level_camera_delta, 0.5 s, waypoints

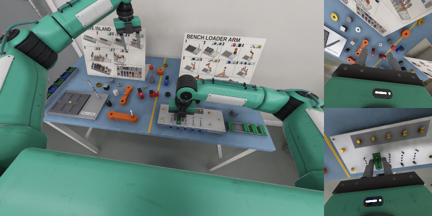R 86 506 307, 0 100 0, 99 0 -13, 27. L -153 304 611, 0 100 0, 95 0 32, 60. Base. Camera 548, 0 81 59, 100 0 0

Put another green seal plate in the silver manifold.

R510469498500500500505 L500500500 B500500500
